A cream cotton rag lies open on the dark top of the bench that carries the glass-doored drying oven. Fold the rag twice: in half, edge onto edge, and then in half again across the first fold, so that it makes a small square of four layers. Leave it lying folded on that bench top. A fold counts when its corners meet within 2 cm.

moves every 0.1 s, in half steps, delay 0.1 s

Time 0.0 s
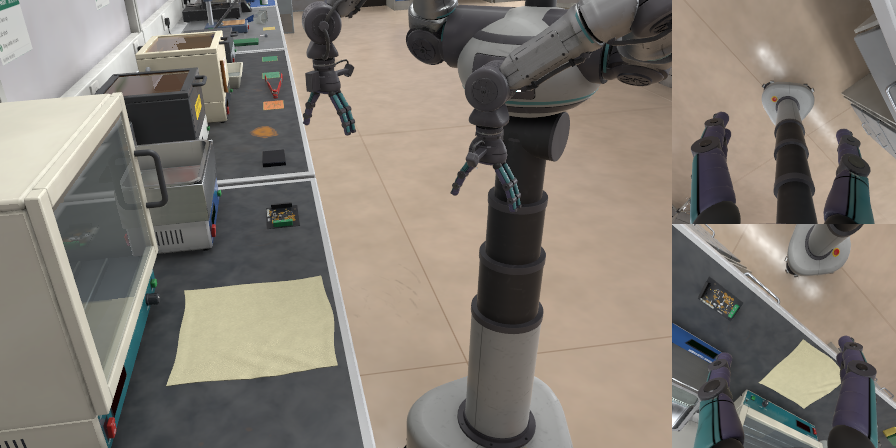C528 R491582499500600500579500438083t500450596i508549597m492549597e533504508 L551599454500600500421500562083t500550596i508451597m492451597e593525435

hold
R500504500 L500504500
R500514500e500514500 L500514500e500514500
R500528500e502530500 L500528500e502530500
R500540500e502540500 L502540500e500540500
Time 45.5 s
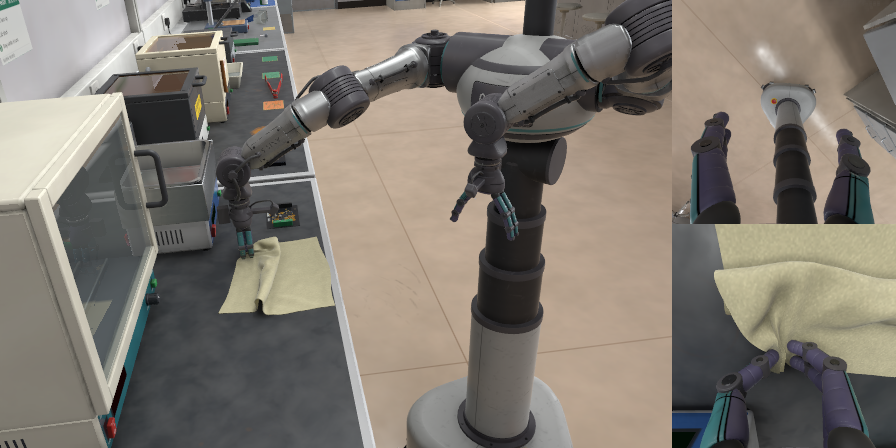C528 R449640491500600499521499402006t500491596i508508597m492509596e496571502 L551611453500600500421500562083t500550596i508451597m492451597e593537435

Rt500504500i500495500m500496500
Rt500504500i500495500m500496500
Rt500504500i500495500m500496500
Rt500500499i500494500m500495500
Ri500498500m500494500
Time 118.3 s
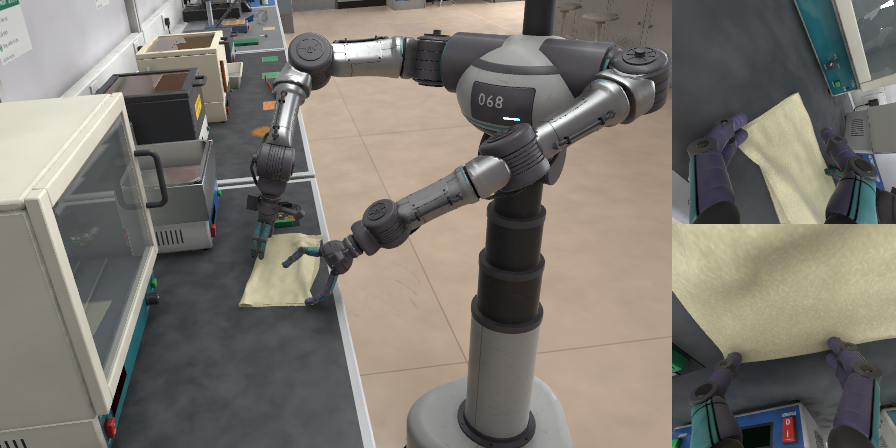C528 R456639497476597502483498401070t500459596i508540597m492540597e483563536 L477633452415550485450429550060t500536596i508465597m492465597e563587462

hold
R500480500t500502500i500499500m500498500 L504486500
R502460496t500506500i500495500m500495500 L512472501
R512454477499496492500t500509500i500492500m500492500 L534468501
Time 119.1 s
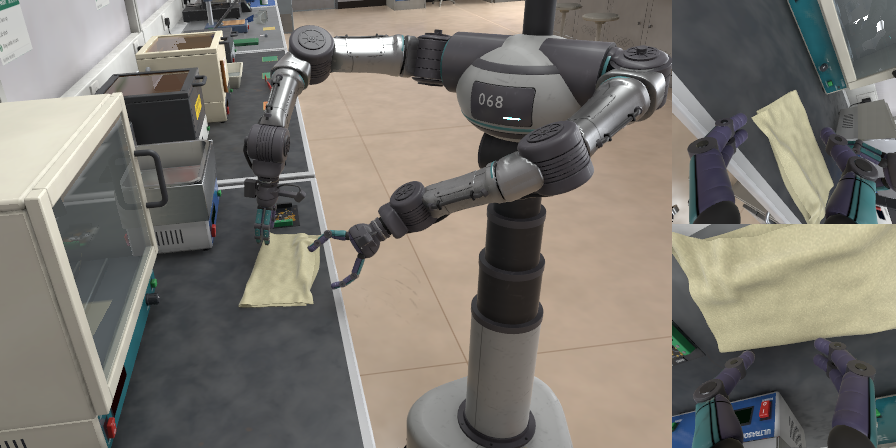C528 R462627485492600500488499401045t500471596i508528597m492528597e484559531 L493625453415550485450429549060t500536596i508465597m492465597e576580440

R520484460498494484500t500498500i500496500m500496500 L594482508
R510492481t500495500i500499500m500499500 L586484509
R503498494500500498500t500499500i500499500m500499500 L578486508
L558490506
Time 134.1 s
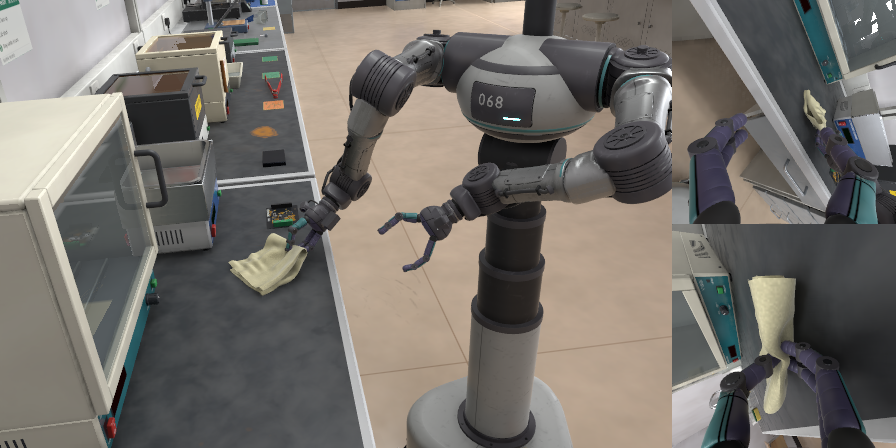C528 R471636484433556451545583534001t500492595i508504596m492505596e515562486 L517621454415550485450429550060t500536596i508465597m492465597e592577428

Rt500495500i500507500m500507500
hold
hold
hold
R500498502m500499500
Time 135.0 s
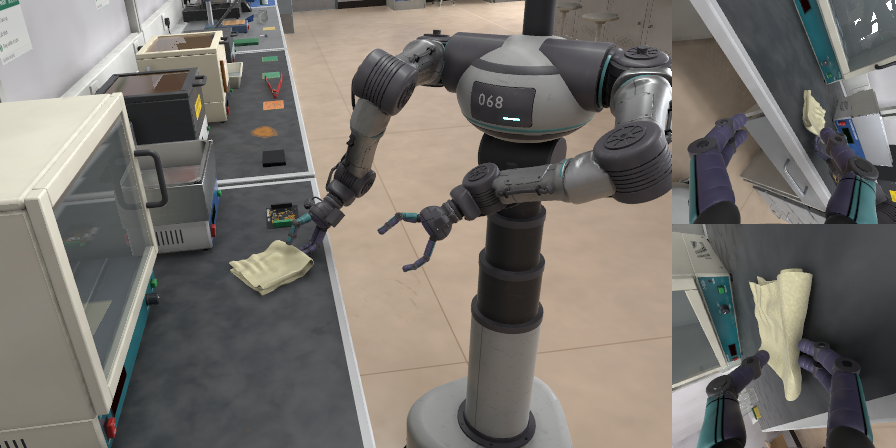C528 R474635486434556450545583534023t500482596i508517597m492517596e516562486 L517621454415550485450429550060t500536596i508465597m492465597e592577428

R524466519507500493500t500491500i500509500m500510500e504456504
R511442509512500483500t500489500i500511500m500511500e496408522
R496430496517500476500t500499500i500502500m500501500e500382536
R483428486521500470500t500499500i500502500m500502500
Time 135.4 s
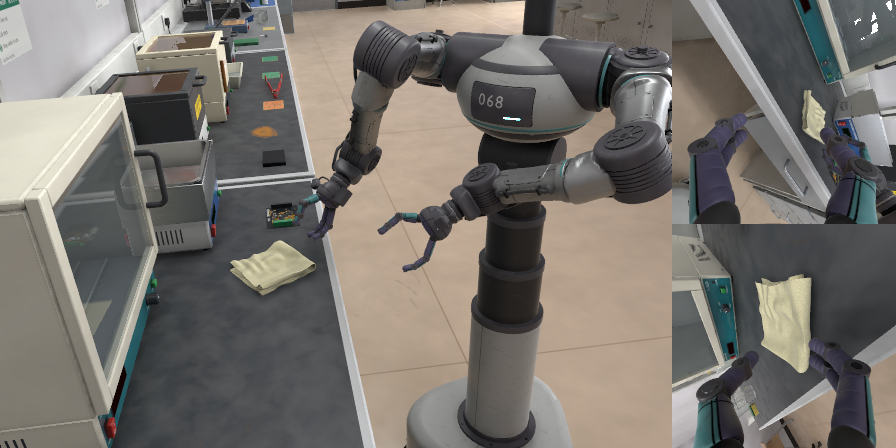C528 R478626489439565454552576539043t500472596i508527597m492527596e516551487 L517621454415550485450429550060t500536596i508465597m492465597e592577428

R476436481521500472500t500497500i500504500m500504500
R475454485516500480500t500492500i500508500m500508500
R483472490509500487500t500489500i500510500m500510500
R492488495505500494500t500489500i500511500m500511500
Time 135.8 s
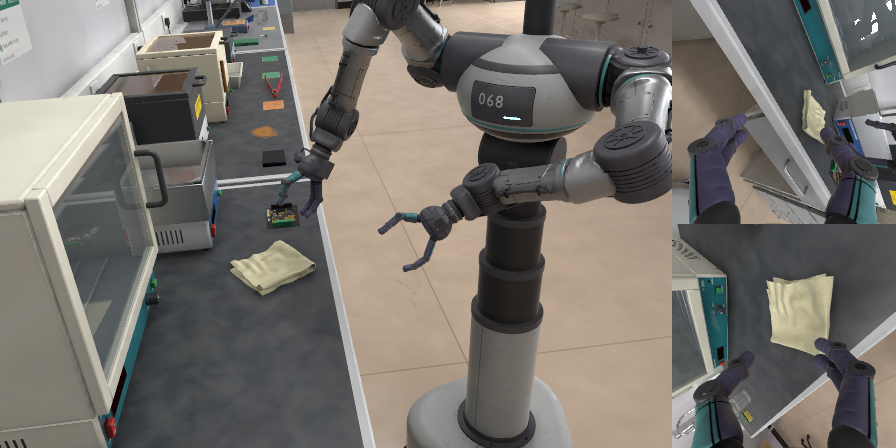C528 R473614486452580464564560548052t500468596i508532597m492531597e517530498 L517621454415550485450429550060t500536596i508465597m492465597e592577428

Rt500488500i500511500m500512500
Rt500489500i500512500m500512500
Rt500491500i500509500m500509500
hold
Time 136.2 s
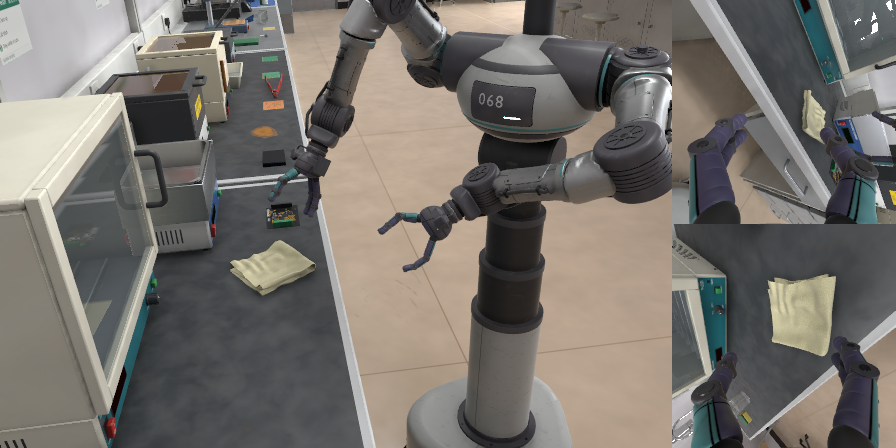C528 R473614485453581465565559549081t500454596i508546597m492546597e517528500 L517621454415550485450429550060t500536596i508465597m492465597e592577428

hold
R497508492501502490500t500503500i500498500m500497500
R492518481502502478500t500507500i500494500m500493500
R485530470502504464500t500509500i500491500m500490500
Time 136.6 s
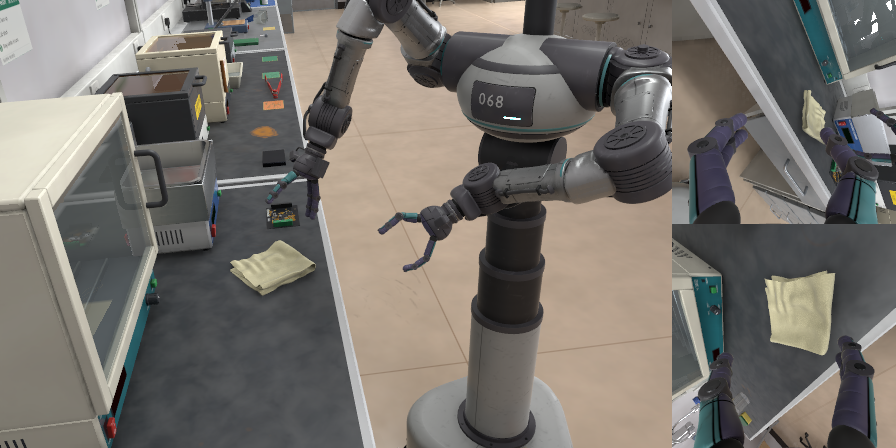C528 R472616483459585466570553548081t500454597i508546597m492545597e512529503 L517621454415550485450429550060t500536596i508465597m492465597e592577428

R482536460503504454500t500510499i500490499m500490499
R479540454505506450500t500509499i500490499m500490499
R475540453507506450500t500507500i500491500m500496500
R474538459507506450500t500506500i500496500m500495500
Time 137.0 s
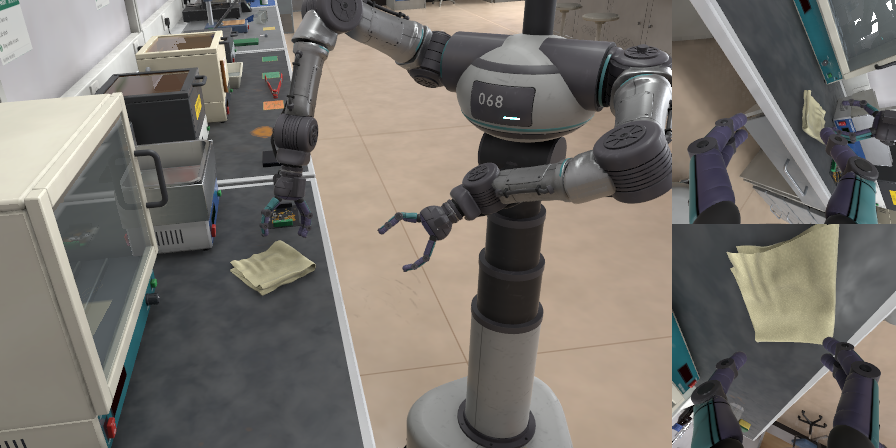C528 R469623475486594469584528547059t500464596i508535597m492534596e495537517 L517621455415550485450429550060t500536596i508465597m492465597e592577428

R478534464507508454500t500501500i500499500m500498500
R485526470506506464500t500499501i500496500m500493500
R490516479502502476500t500496500i500499500m500498500
R495508489501502488500t500501500i500498500
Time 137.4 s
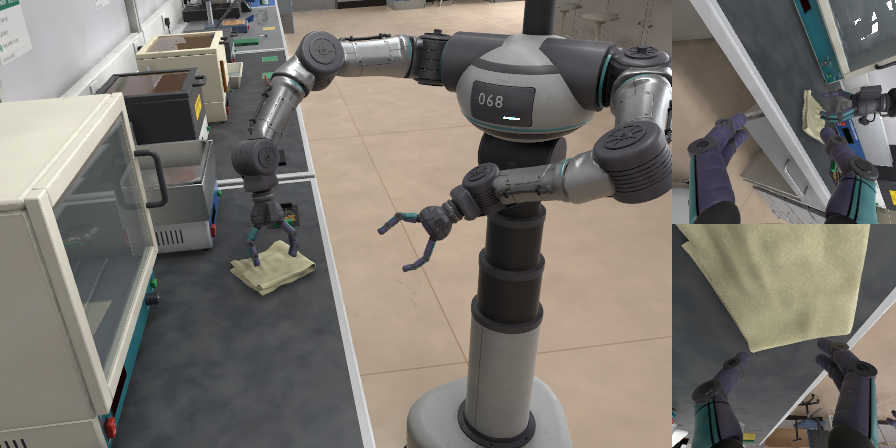C528 R465630467515595474590497544053t500465597i508531597m492529597e487561517 L517621454415550485450429550060t500536596i508465597m492465597e592577428

Rt500501499m500500501
R500498500500500500500t500507500i500495500m500496500
R500498500t500502500i500499500m500501500
R500502500t500502500i500501500m500501500
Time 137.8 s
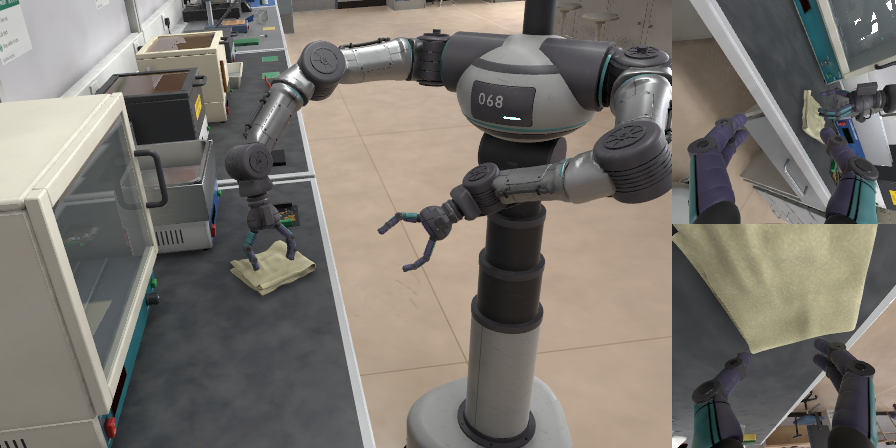C528 R465631467517595474590496543048t500469596i508528597m492528597e488563516 L517621454415550485450429550060t500536596i508465597m492465597e592577428

R502514498
R502526498
R502532496
R504528496
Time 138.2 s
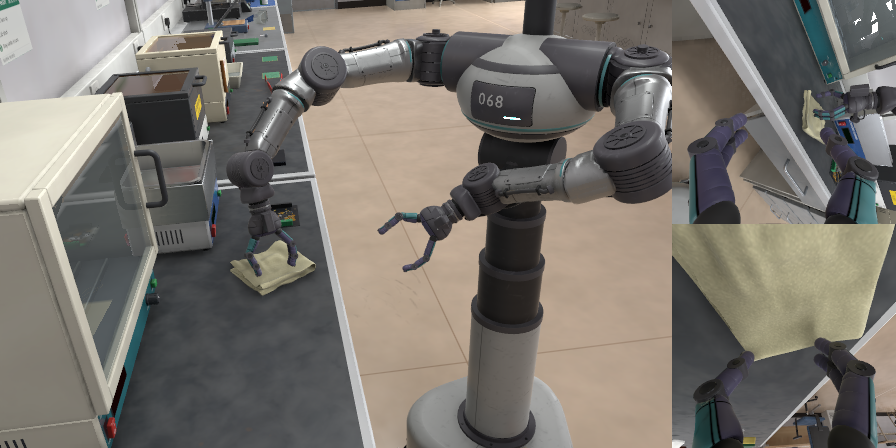C528 R465635467517595474590496543049t500469596i508530597m492530597e488565515 L517621454415550485450429550060t500536596i508465597m492465597e592577428

R504518496500496500500
R505508494500494500500
R505502492500492500500
R505500494500492500500
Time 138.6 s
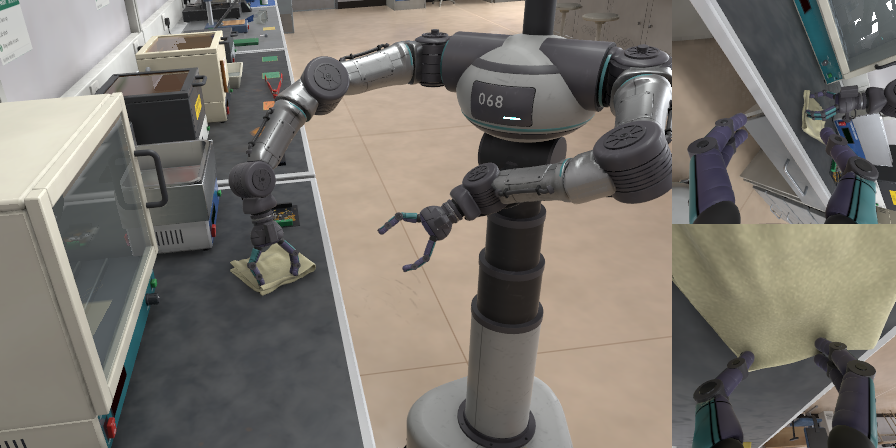C528 R466638466518595475589496546049t500469596i508530597m492530597e489569513 L517621454415550485450429550060t500536596i508465597m492465597e592577428

R505500494500492500500
R505500494500492500500
R505498494500492500500
R505496494500494500500
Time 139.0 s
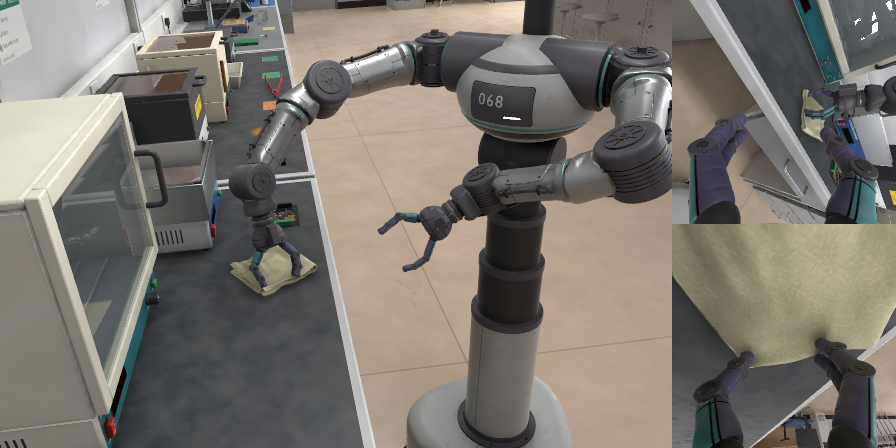C528 R467638464519595476586496551049t500469596i508530597m492530597e490570512 L517621454415550485450429550060t500536596i508465597m492465597e592577428

R504482498500496500500
R500464502
R487454513
R478454522
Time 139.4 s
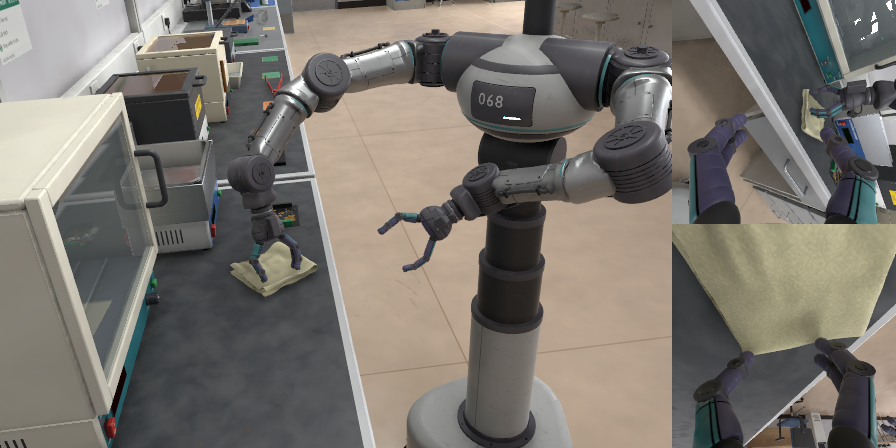C528 R467633464520595477584496553049t500469596i508530597m492530597e489567512 L517621454415550485450429550060t500536596i508465597m492465597e592577428

R475462524
R480472520
R489484513
hold
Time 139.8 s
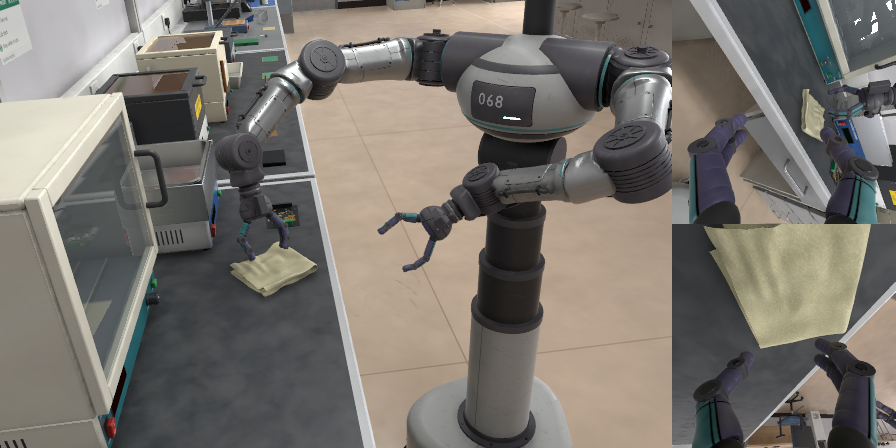C528 R462626469520595476584496553049t500469596i508530597m492530597e488562516 L517621454415550485450429550060t500536596i508465597m492465597e592577428

hold
R500500500
hold
Rt500498500i500502500m500502500
R499506506505496507500t500494500i500505500m500505500
R501516512511492513500t500495500m500505500
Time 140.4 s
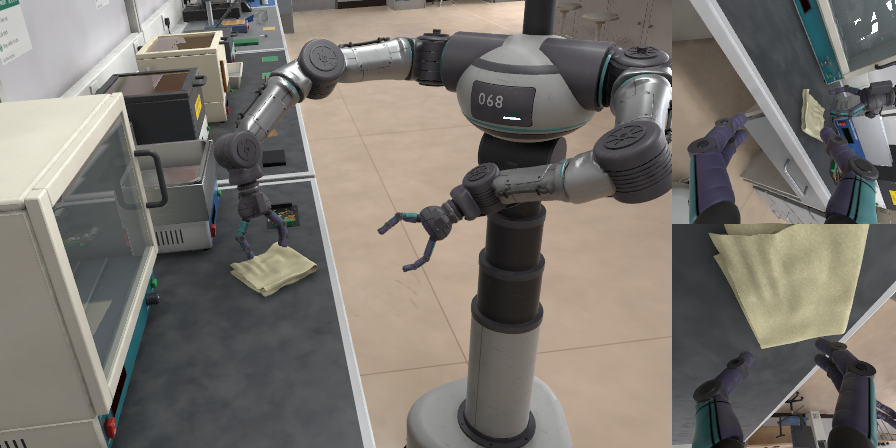C528 R462626469519595477584496554051t500469596i508531597m492531597e487562517 L517621454415550485450429550060t500536596i508465597m492465597e592577428

R502522518516488518500
R502526520522484520500
R502528520522484520500
R500528518518486518500
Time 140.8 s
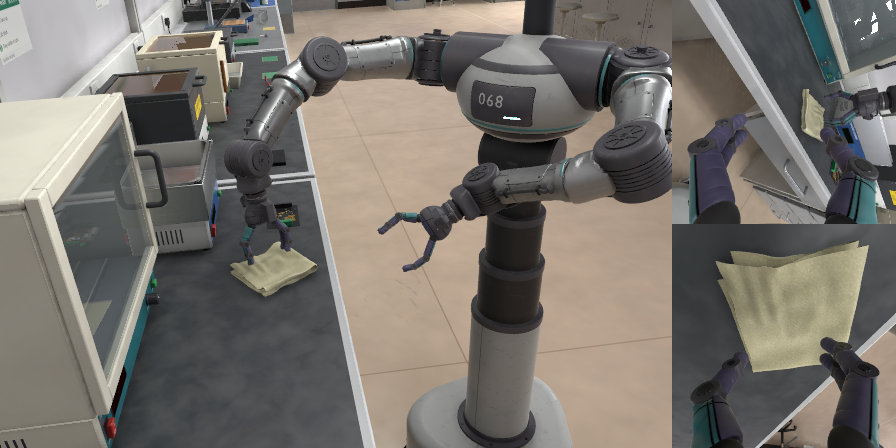C528 R462631473508599492579499562059t500464596i508535597m492535597e488560515 L517621454415550485450429550060t500536596i508465597m492465597e592577428

R501528514513490511500
R501528506507496507500
R502526502
R502522502
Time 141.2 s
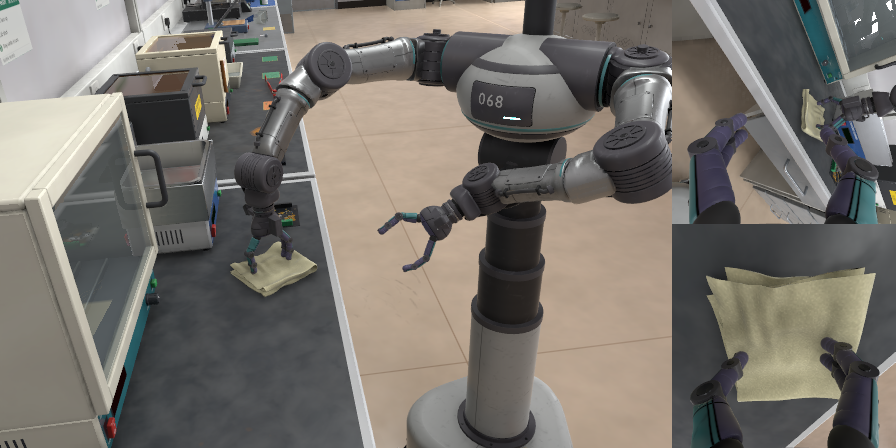C528 R462637476500600500575500566059t500464596i508535597m492535597e490562512 L517621454415550485450429550060t500536596i508465597m492465597e592577428

R500512500
hold
R500502500
hold
R500502500500502500500
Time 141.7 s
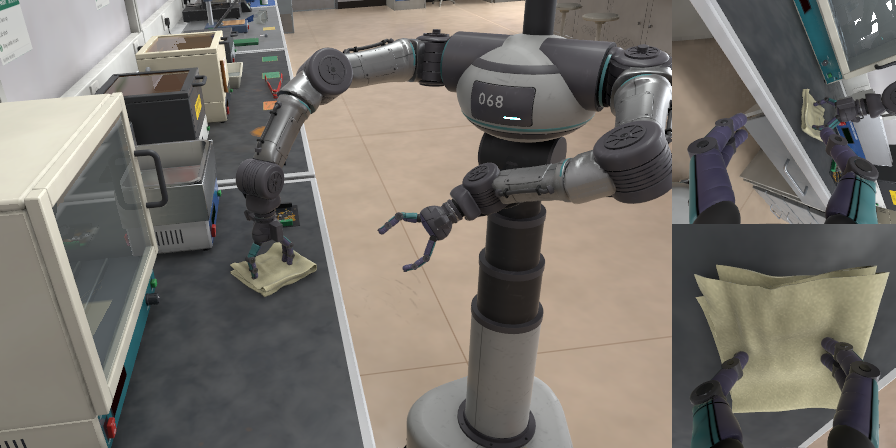C528 R462640476500600500575500566060t500465596i508535597m492536597e490564511 L517621454415550485450429550060t500536596i508465597m492465597e592577428

R502502498500510500500t500499500
R502502496500522500500
R503502492500538500500
R505502488500552500500
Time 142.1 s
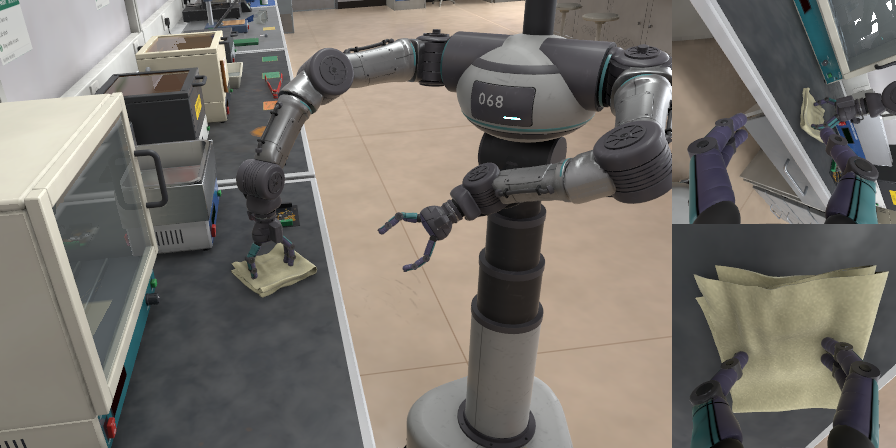C528 R462640475500600500585500553060t500464596i508535597m492536597e491564510 L517621454415550485450429550060t500536596i508465597m492465597e592577428

R505502486500558500500
R505502486500562500500
R507502487500564500500
R507502489500564500500
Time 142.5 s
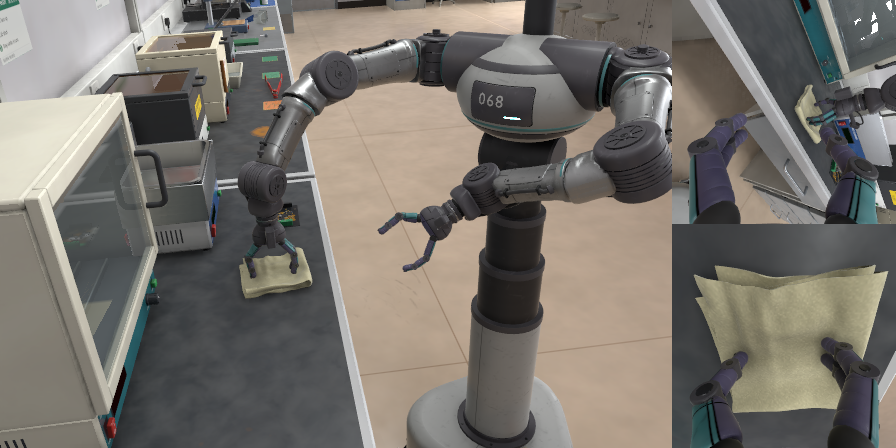C528 R463640472500600500599500517060t500464596i508535597m492535597e492565507 L517621454415550485450429550060t500536596i508465597m492465597e592577428

R507500487500562500500m500499500
R505502486500562500500
R505502486500564500500
R507500487500564500500i500501500
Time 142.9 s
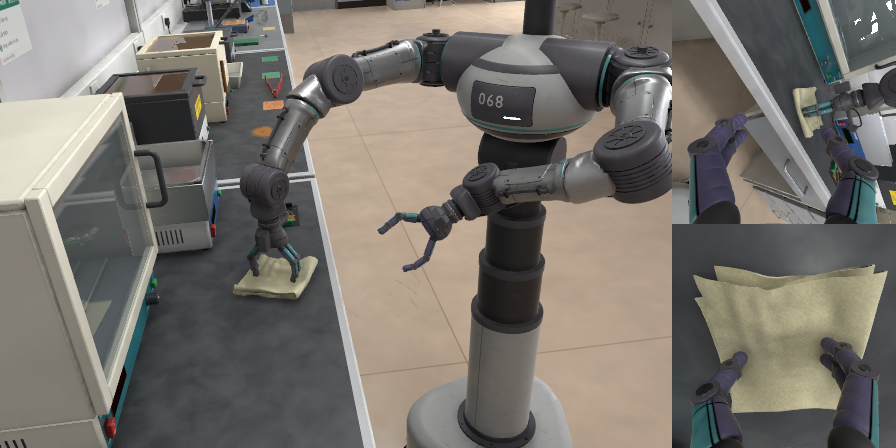C528 R465640469500600500594500465060t500464596i508535597m492535597e495565504 L517621454415550485450429550060t500536596i508465597m492465597e592577428

R505502486500564500500
R505502486500562500500
R507500487500562500500
R507502487498562500500m500501500
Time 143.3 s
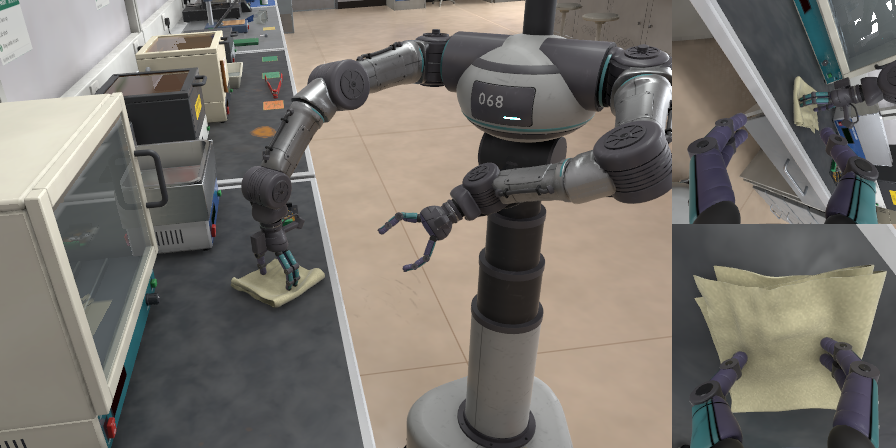C528 R466640466500600501572500431060t500464596i508535597m492535597e496566501 L517621454415550485450429550060t500536596i508465597m492465597e592577428

R505502486498564500500
R505500486500562500500
R505500488500556500500i500502500
R505502488500550500500t500501500
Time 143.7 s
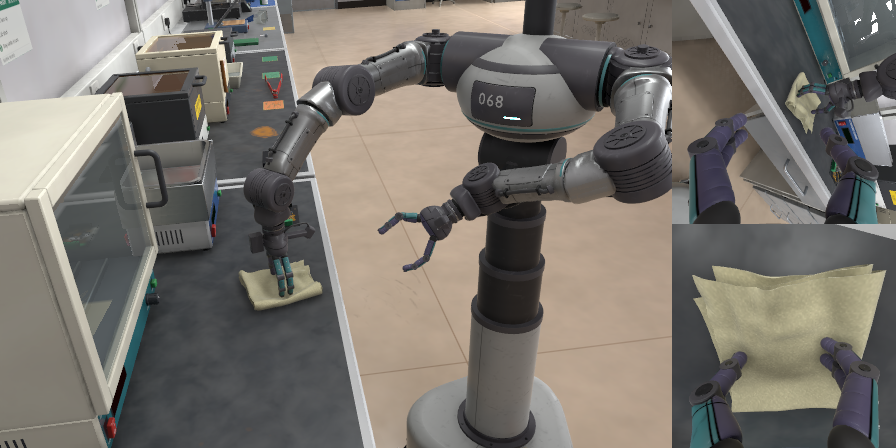C528 R467640463500600500534500406060t500463596i508535597m492535597e498567499 L517621454415550485450429550060t500536596i508465597m492465597e592577428

R505502492500538500500
R505502494500526500500t500501499
R502500498500514500500
R500500500
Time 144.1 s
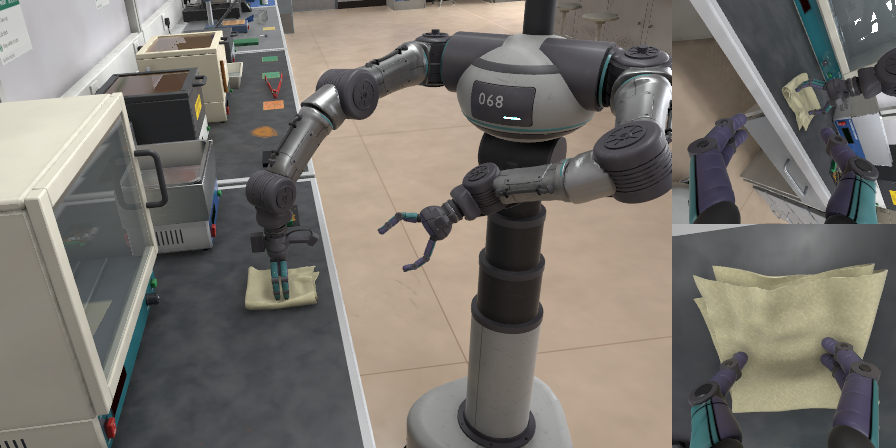C528 R468640462500600500508500400060t500464595i508536597m492535597e500568497 L517621454415550485450429550060t500536596i508465597m492465597e592577428

hold
Rt500500501
R500498500 L498500500502500500500
R500482500 L489502505510496501500
R502464504t500498500i500502499m500502500 L479506510520492502500
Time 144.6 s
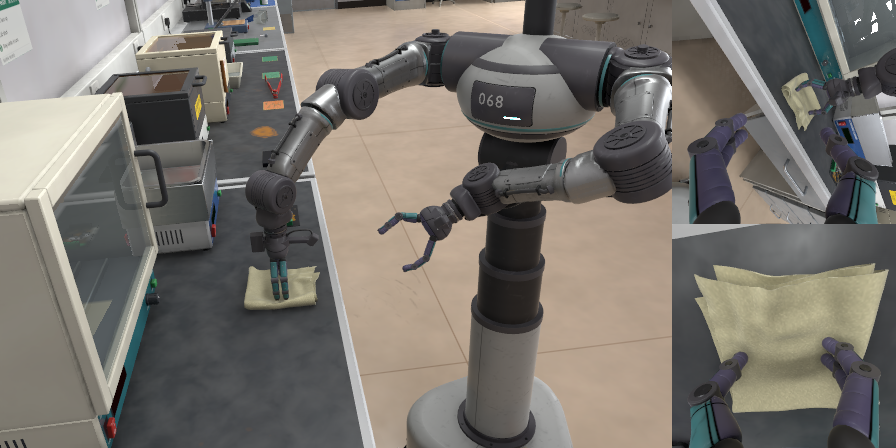C528 R468639462500600500508500400060t500464596i508536597m492536597e500567498 L516621454415550486450428548060t500536596i508465597m492465597e592578428

R505460527t500494500i500505500m500505500 L466508517532488503500
R509468551t500491500i500508500m500508500 L458510520542484502500
R515484572t500489500i500510500m500510500 L453512523546482503500
R518498584t500491500i500508500m500509500 L451512523548482503500
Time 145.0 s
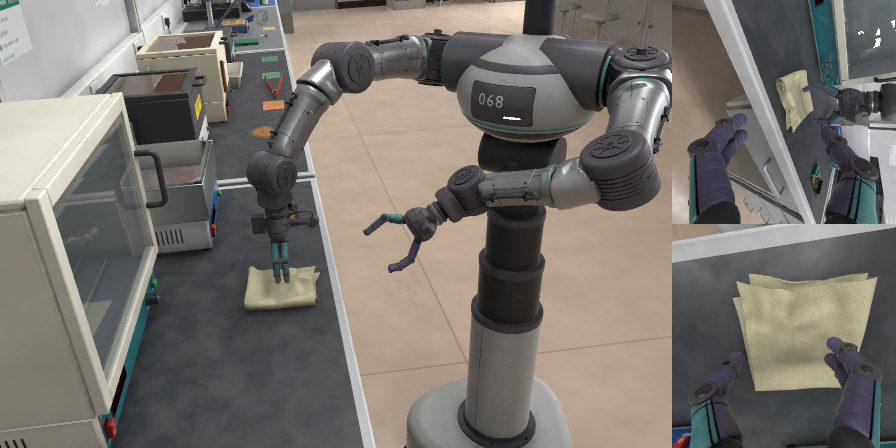C528 R469632467500600500508500400070t500459596i508541597m492540597e498556500 L510623458415552490448419527060t500536596i508465597m492465597e588582431

R517504586 L451510523548482501500
R516506582 L451510523546480501500
R513504566 L451512523546480501500
R511502545 L453512523546482499500
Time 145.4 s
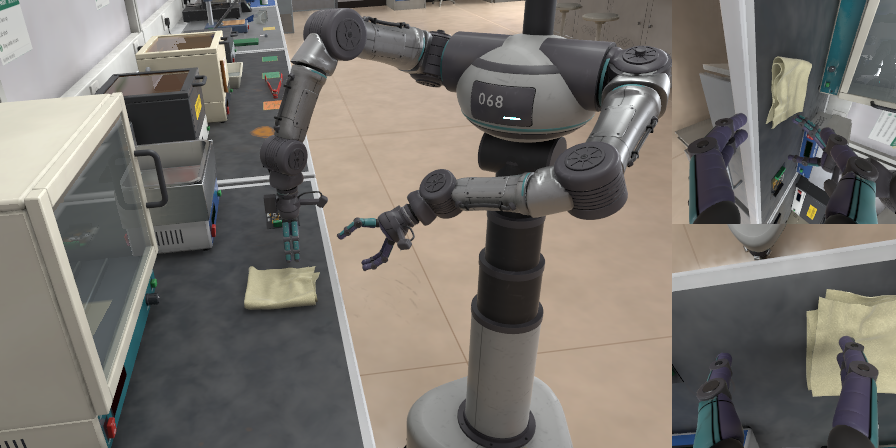C528 R472633487500600500508500400083t500450596i508549597m492549597e495544510 L498626463415553497448416485060t500536596i508465597m492465597e580589440

R506502523 L454512521546482499500
R501500506 L456510520542482498500
L466508517532486497500
L479504512522490498500
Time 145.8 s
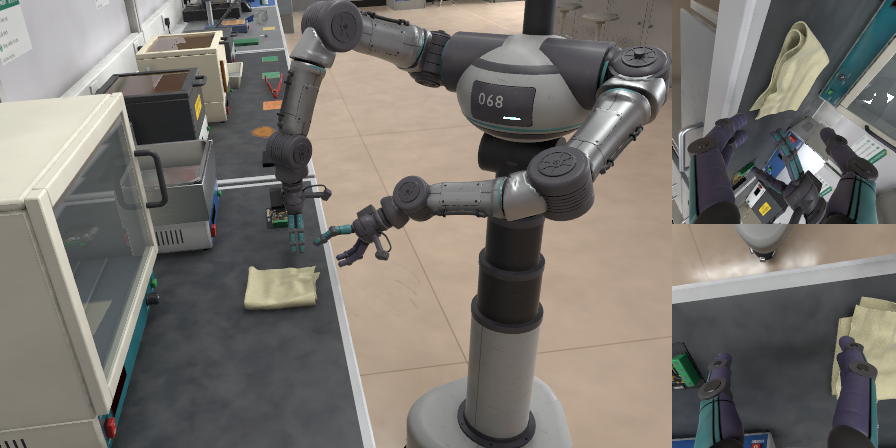C528 R473633491500600500508500400083t500450596i508549597m492549597e495543511 L489628467416554503451426455060t500536596i508465597m492465597e575592446

L489502505
L498500502504498500500
hold
L500500500
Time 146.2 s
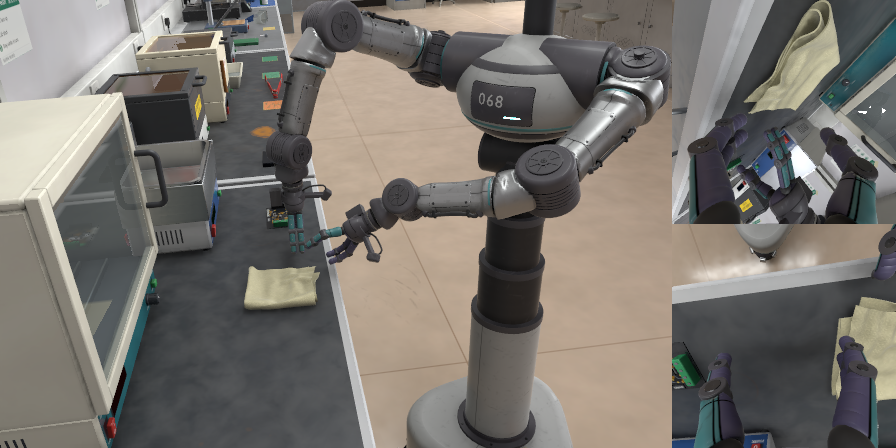C528 R473633491500600500508500400083t500450596i508549597m492549597e495543511 L486629469416554505452432445060t500536596i508465597m492465597e573592449

L500500500
R500502500 L498500500
R497512494502500500500 L490504499
R495522487504500500500 L480510496
R495524487 L474514495
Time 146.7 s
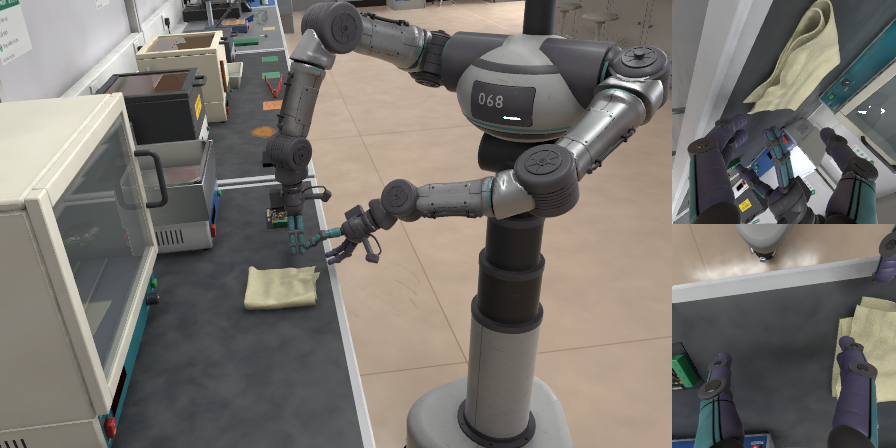C528 R473634491500600501508501400083t500450596i508549597m492549597e495544511 L485629469416554505452431445060t500536596i508465597m492465597e572592450

R497522492502500500500 L476516496
R498520496 L484514498
R500516498 L490512499
R500510500
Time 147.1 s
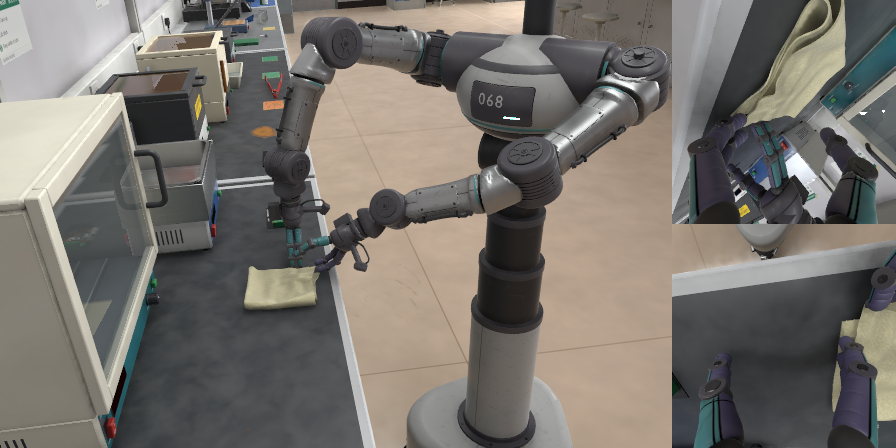C528 R472639489500600503508503400083t500450596i508549597m492549597e494549508 L480633468416554505452431445060t500536596i508465597m492465597e568591456

hold
hold
Ri500498501
hold
Rm500498501 L498500502
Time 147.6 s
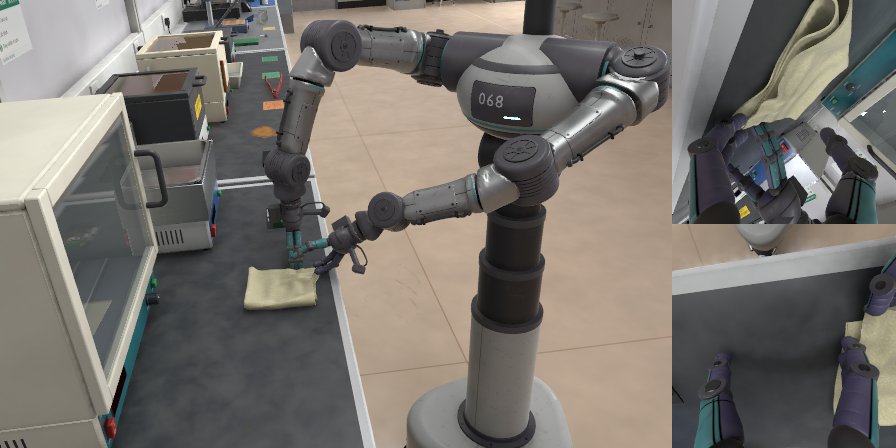C528 R472640489500600502508502400083t500450596i508551596m492550596e494550508 L479634468416554505452431445060t500536596i508465597m492465597e567591458

Ri500497502 L497500506
L495500510
Ri500496502 L493500511
L493500511
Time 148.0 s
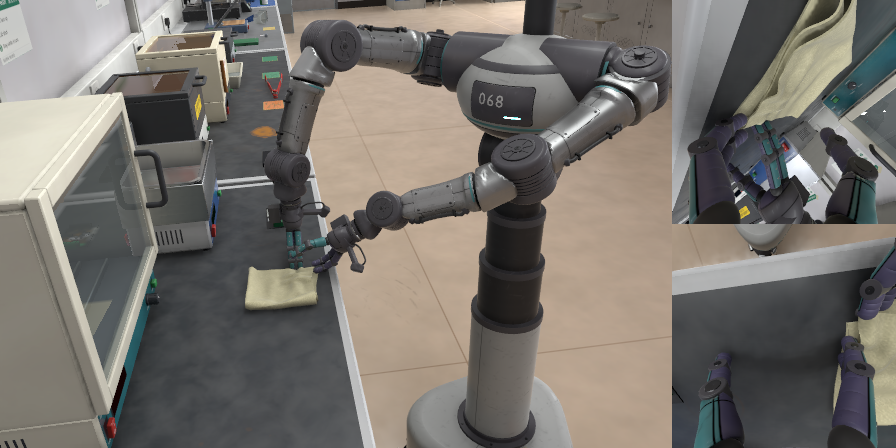C528 R472640489500600502508502400083t500450596i508551596m492550597e494550508 L478634470416554505452431445060t500536596i508465597m492465597e566591460

Rm500498501 L493500511
Ri500495501 L495500510
Rm500497501 L495500508
L495500506i500499500
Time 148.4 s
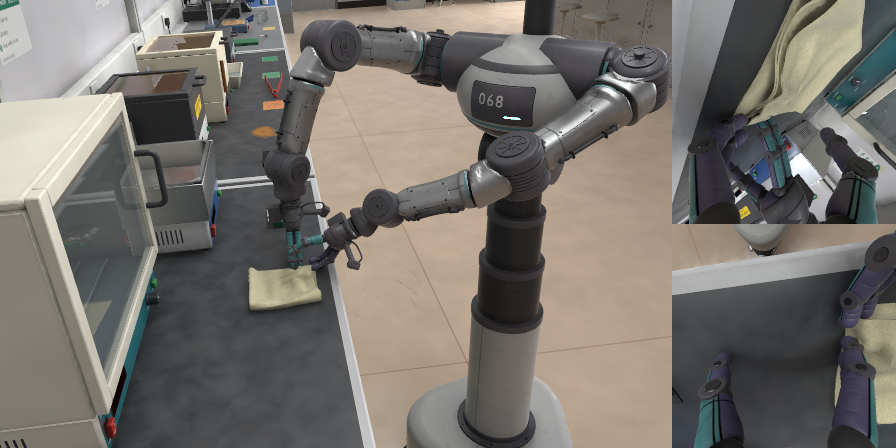C528 R472640488500600501508501400083t500450596i508550596m492550597e494550508 L477634472416554505452431445060t500536596i508465597m492465597e565591462

Ri500495502
hold
hold
L500496500
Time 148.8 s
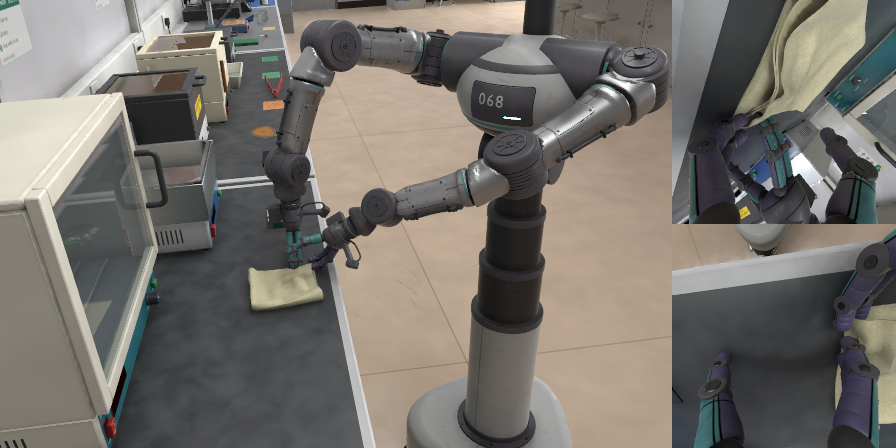C528 R472640488500600501508502400083t500450596i508550596m492550597e494550508 L477634472416554505452431445060t500536596i508465597m492465597e564591463

L502494500
Ri500494502 L508494501
Rm500497501 L514494501
Ri500494503 L524494502
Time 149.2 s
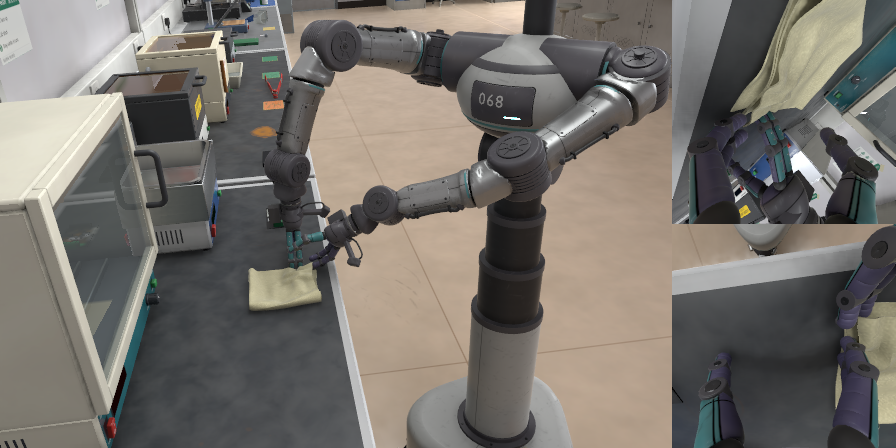C528 R472640488500600501508501400083t500450596i508550596m492550597e494550508 L478633472416554505452431445060t500536596i508464597m492465597e565591461

L530494501
L530488501
L526484503
Ri500493502m500497501 L518486502
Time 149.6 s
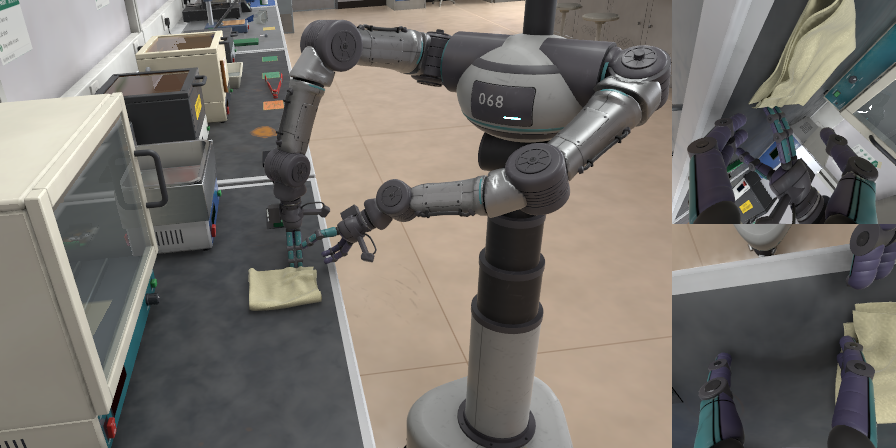C528 R472640488500600501508501400083t500450596i508550597m492549597e494550508 L484631473416554505452431445060t500536596i508464597m492465597e570593454

L510492501
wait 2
L500500500
hold
R502502502
R502494504
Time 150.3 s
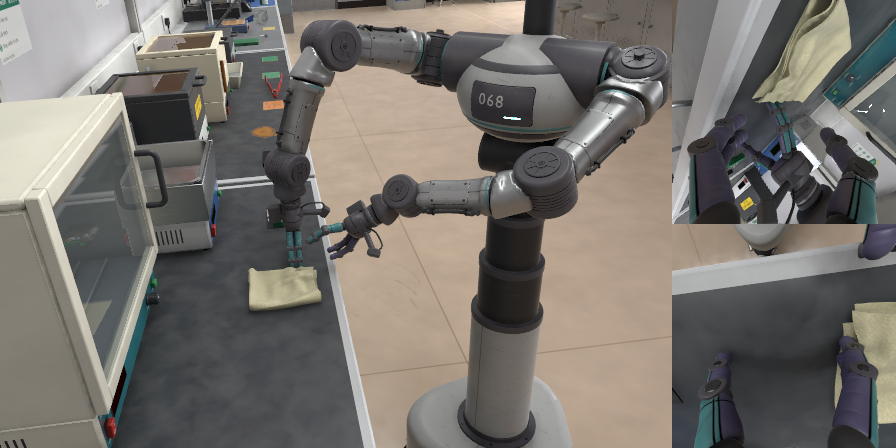C528 R472640488500600501508501400083t500450596i508550596m492549597e494550508 L486629473416554505452431445060t500536596i508464597m492465597e572593451

R499486506m500498501
R500476504i500496502m500500501
R500468504i500503499m500502500
R500456504i500505498
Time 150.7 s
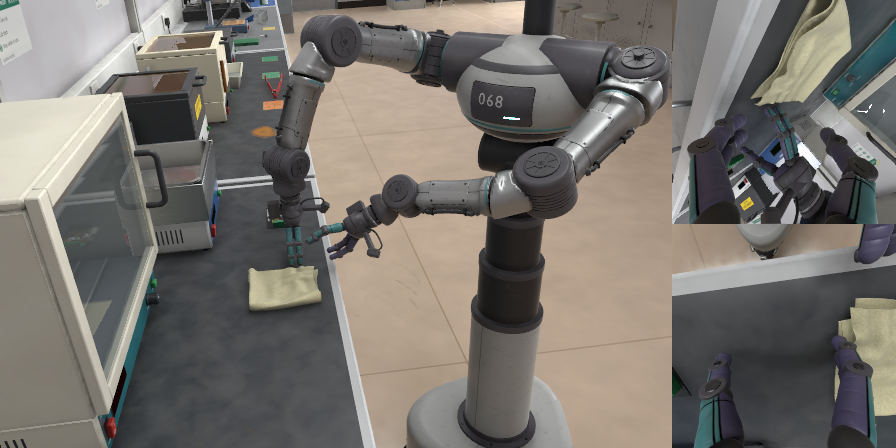C528 R472636489500600502508502400083t500450596i508544599m492548598e495546509 L486629473416554505452431445060t500536596i508464597m492465597e572593451

R502448504m500501499
R502454504i500503499
R500468504
R500484502
